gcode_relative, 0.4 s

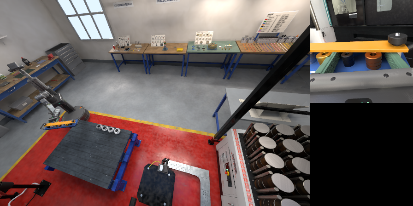R 990 40 209, 92 -39 3, -39 -92 0, 97. Base. Camera 2499 752 1317, -53 35 -77, 66 75 -11

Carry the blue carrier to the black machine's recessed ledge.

G91 G1 X0.1 Y0.5 Z0.6 A0.1 B0.0 C-0.2 S102.4
M100 (base) 10.4 -14.1 0.0
